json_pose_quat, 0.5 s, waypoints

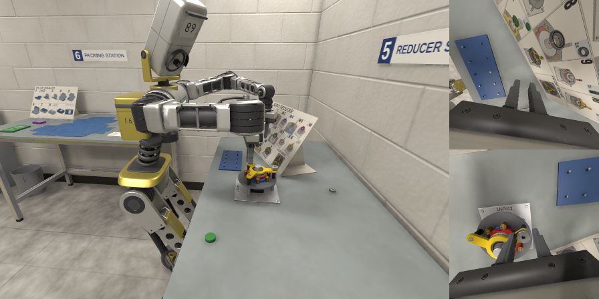R 376 -48 115, 0 0 -100, -2 100 0, 34. L 460 161 148, 0 0 -100, 88 -48 0, 18. Base. Camera 275 -854 485, 0 93 -38, 100 0 1
{"right": {"position": [0.376, -0.048, 0.115], "rotation": [0.002, 0.012, -1.000, -0.001], "gripper": 0.034}, "left": {"position": [0.460, 0.161, 0.148], "rotation": [0.002, -0.860, -0.511, -0.001], "gripper": 0.018}, "base": [0.000, 0.000, 0.000]}

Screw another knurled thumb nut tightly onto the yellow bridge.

{"right": {"rotation": [0.002, 0.555, -0.832, -0.001], "gripper": 0.010}}
